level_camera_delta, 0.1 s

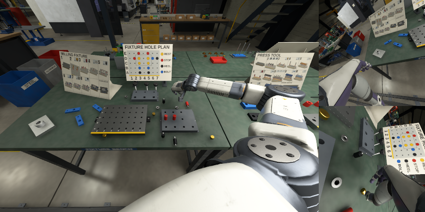R 137 499 587, 28 89 35, -80 2 60, 15, tips 16 25 124, 16 66 125, 7 43 74, -10 40 66, -21 39 59. L -579 280 24, 0 100 0, 47 0 -88, 96, tips 15 12 123, 21 -106 124, 4 -106 125, -13 -107 122, -28 -104 102. Base. Head -28 47. Camera 1416, 0 73 69, 100 0 0

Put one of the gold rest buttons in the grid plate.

R505504504509516492499t499498501i499504501m500500501r500500501l500500501 L500500500 B500500500
